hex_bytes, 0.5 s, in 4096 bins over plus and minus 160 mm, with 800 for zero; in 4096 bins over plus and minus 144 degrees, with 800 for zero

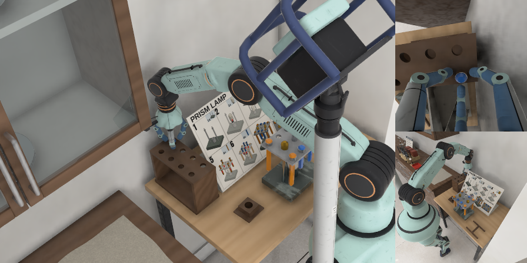R -196 1294 1299, 0 100 0, -9 0 100, 38, tips 0 -27 146, 23 14 146, -24 14 147. Base. Camera 2231, -6 70 72, 100 9 0

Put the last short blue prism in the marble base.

800800800800800800D3880085B7FF7AC7D88048657C2809800800800
